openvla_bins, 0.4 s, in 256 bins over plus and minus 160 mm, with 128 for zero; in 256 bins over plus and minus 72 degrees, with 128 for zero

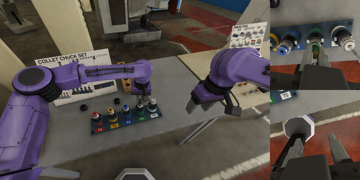R 247 73 428, 0 66 76, 98 -15 13, 59. L 27 56 586, -1 66 75, 100 3 -1, 14. Base. Head 0 49. Camera 1473, 0 -66 -75

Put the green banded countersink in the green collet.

128 128 128 128 128 128 161 127 129 128 128 129 128 0 128 128 128 128 128
